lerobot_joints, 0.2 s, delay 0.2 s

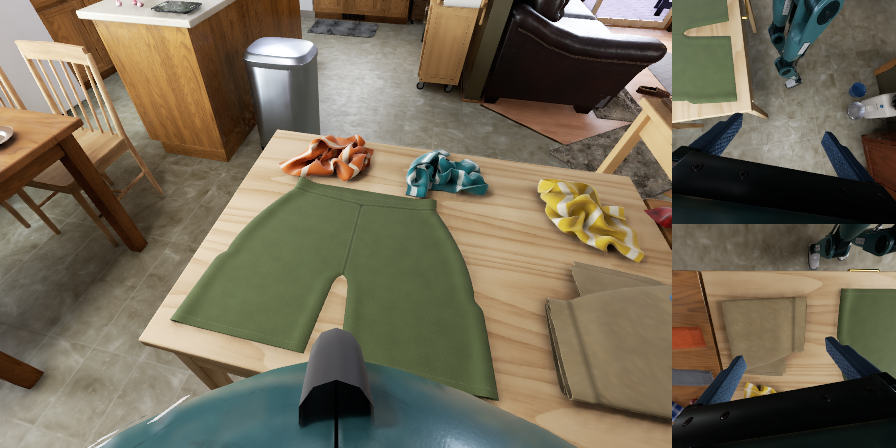R joints 76 102 -76 117 -87 89 -165, 300 -479 1074, 0 0 -100, 0 100 0, 110. L joints 56 101 -60 95 120 -99 -129, 276 495 1095, -19 -41 -89, -83 55 -8, 110. Torso joints 495. Base. Head 0 48. Camera 108 0 1421, 67 0 -74, 0 -100 0
{"right_j1.pos": 76.4, "right_j2.pos": 102.4, "right_j3.pos": -76.3, "right_j4.pos": 116.8, "right_j5.pos": -87.2, "right_j6.pos": 89.1, "right_j7.pos": -165.2, "right_grip.pos": 100, "left_j1.pos": 55.6, "left_j2.pos": 101.3, "left_j3.pos": -60.4, "left_j4.pos": 95.0, "left_j5.pos": 119.6, "left_j6.pos": -98.7, "left_j7.pos": -128.7, "left_grip.pos": 100, "t1.pos": 494.8, "forward.pos": 0.0, "left.pos": 0.0, "turn_left.pos": 0.0, "pan.pos": 0.0, "tilt.pos": 48.0}

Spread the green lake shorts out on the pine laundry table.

{"right_j1.pos": 76.4, "right_j2.pos": 102.4, "right_j3.pos": -76.4, "right_j4.pos": 116.7, "right_j5.pos": -87.2, "right_j6.pos": 89.1, "right_j7.pos": -165.3, "right_grip.pos": 100, "left_j1.pos": 55.6, "left_j2.pos": 101.3, "left_j3.pos": -60.3, "left_j4.pos": 95.1, "left_j5.pos": 119.6, "left_j6.pos": -98.7, "left_j7.pos": -128.6, "left_grip.pos": 100, "t1.pos": 494.8, "forward.pos": 12.3, "left.pos": 7.6, "turn_left.pos": 1.3, "pan.pos": 0.1, "tilt.pos": 47.9}
